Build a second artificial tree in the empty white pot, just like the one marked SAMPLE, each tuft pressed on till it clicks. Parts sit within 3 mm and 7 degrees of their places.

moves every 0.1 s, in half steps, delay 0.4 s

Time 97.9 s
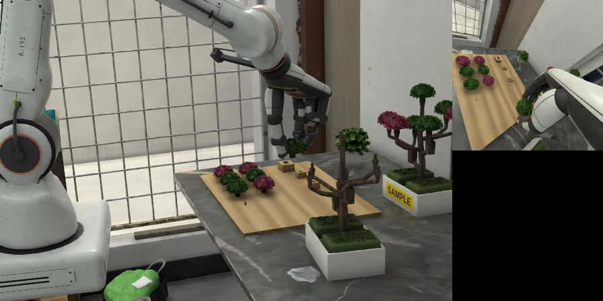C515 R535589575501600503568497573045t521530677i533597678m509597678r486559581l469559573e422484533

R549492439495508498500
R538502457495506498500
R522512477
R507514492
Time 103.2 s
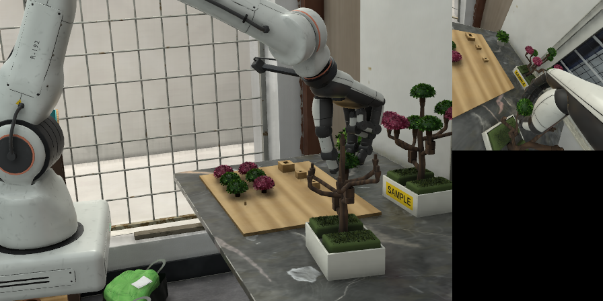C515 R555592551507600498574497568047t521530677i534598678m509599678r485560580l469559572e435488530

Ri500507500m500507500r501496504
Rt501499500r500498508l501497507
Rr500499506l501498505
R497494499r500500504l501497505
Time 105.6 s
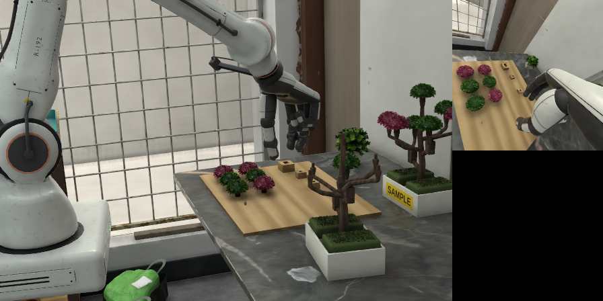C515 R527602608500600500565500576060t521526677i533607678m509607678r486557594l470556585e428486542

R480532534
R492528514
R499514503
R499504498
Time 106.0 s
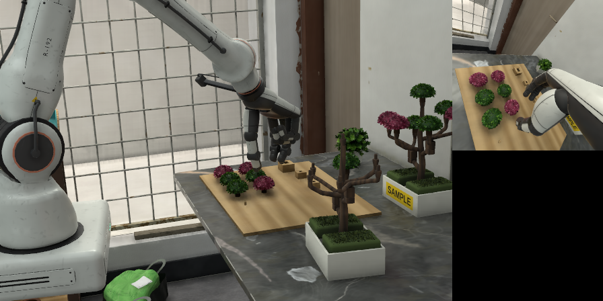C515 R519612623500600499565501576060t521526677i533607678m509607678r486557594l470556585e431488548

R499496498500500500500
hold
R499498498
R499502498
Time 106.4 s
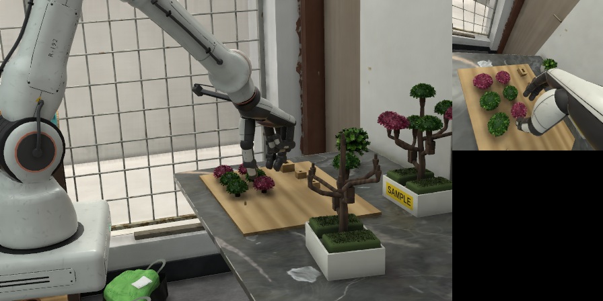C515 R518617625500600500565500576060t522526677i533607678m509607678r486557594l470556585e433489550

R499514498
R499526498
R496530497
R497526499
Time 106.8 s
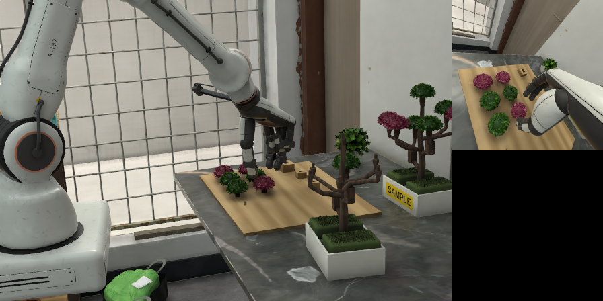C515 R518617625500600499565501576060t522526677i533607678m509607678r486557594l470556585e433489550

R499518498
R499512498
R499508498
R499504498
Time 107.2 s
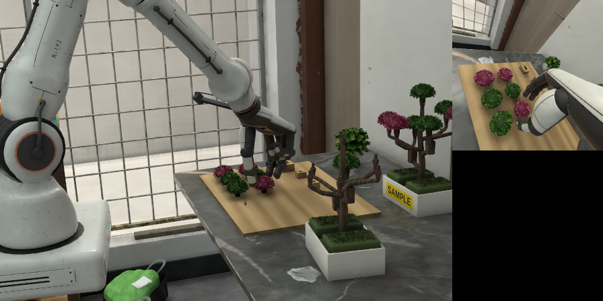C515 R518623625499600499565501576060t522526677i533607678m509607678r486557594l470556585e436491553

R499502498
hold
hold
hold
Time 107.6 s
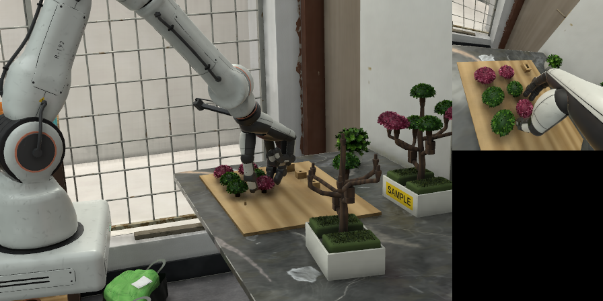C515 R518626625499600499565501576060t522526677i533607678m509607678r486557594l470556585e437492553

Rt500506500i500494500m500494500
hold
Rt500505500i500494500m500494500
Rt500499500i500494500m500494500
R499498498i500494500m500494500
Ri500494499m500499499
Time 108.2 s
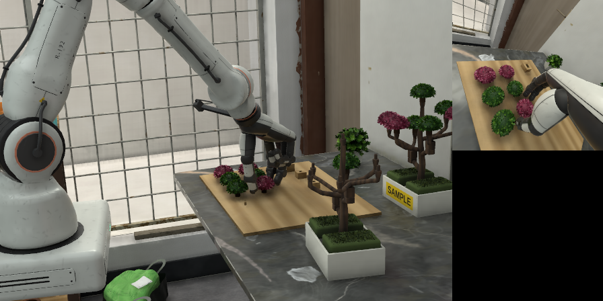C515 R518626625500600499565501576054t522529677i533604678m509604678r486557594l470556585e438492554

R499492498t500504499i500498499m500498499
R498480496t500511498i500497499m500495498r500500497l500500498
R501468490t501516497i499494499m500492498r500500496l501500496
R505460477500498500500t501517497i499493498m500492497r500500496
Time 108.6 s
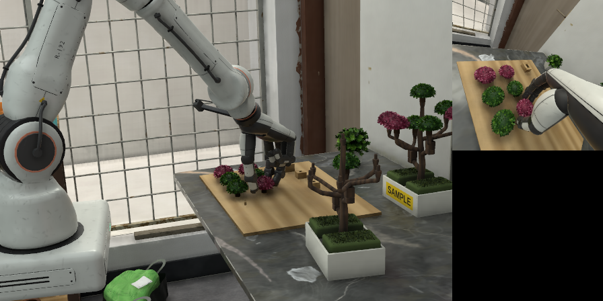C515 R518626625500600500565501576049t521527677i533597678m509598679r486557594l470556585e438492554

R511450458500494500500i499492498r500500496l501501496
R519434438501490502500r500500496l501501496
R523426426499490503500m499492498r500501496
R526422422499490503500r500501496l500501497
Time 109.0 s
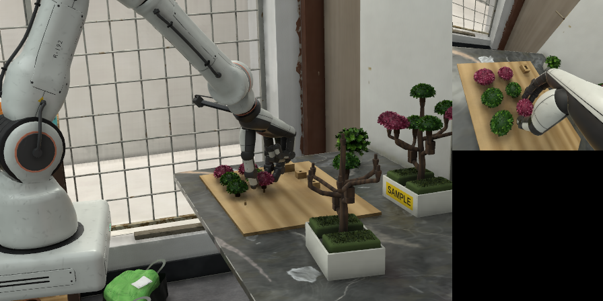C515 R518621624500600500564500576046t521530676i534596678m509598678r486557591l470556582e435490551

R524424423499490503500r500501496l500500497
R523420424497490504500r500501496l500501497
R522424422497490504500
R524434419496492502500r499502498l500501498
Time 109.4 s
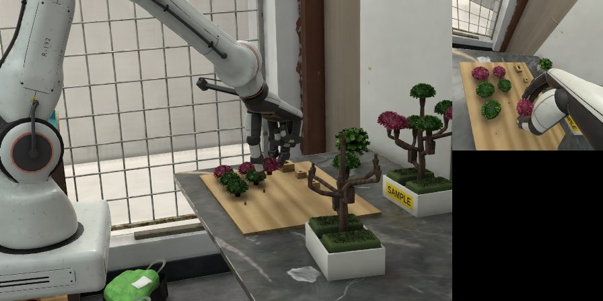C515 R522607611500600500559500581046t521530676i534596678m509597678r486558586l471557577e428486542

R527448411496494502500
R528460405496494502500r499502498l499501499
R527470399496494502500
R525476395497496499500
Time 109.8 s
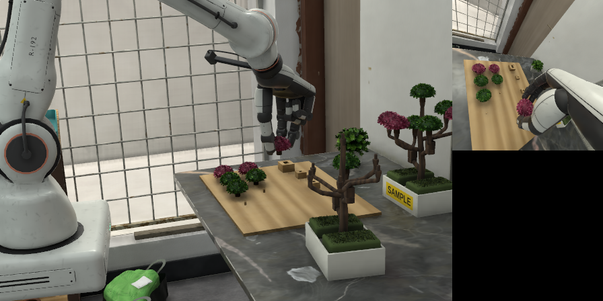C515 R527591595499600500553501585046t521530676i534596678m509597678r486558581l470558574e423485536

R525482395497496499500
R525484400496496500500
R524492414496496502500
R514502438
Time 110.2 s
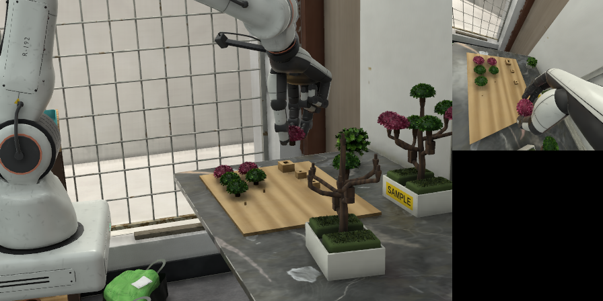C515 R533583574499600498549502587046t521530676i534596678m509597678r485560580l468559573e424485533

R508514464498498501500
R501518486
R500516496
R500508500
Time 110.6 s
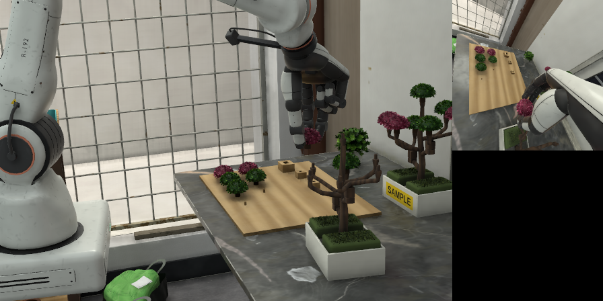C515 R538580554500600498547502588045t521530676i534596678m509597678r485561580l468559572e428486530

R500502500
hold
hold
hold
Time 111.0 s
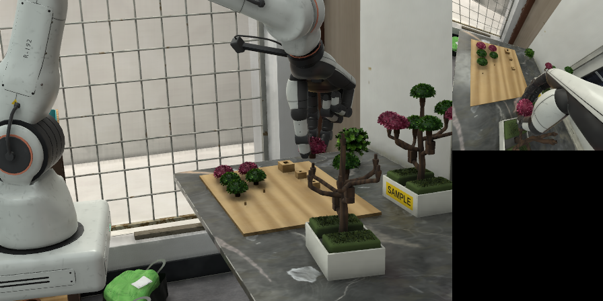C515 R538584551500600497546503589045t521530676i534596678m509597678r485561580l468559572e430486529

R498502501499500498500
R498504501
R496506500
R497508499
R497510499
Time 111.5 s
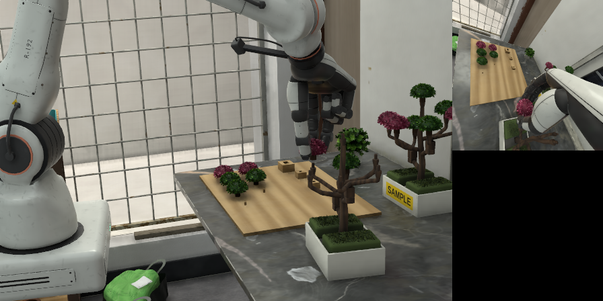C515 R539584551500600497546503589045t521530676i534596678m509597678r485561580l468559572e430486529

R498508501
R498504501
hold
hold
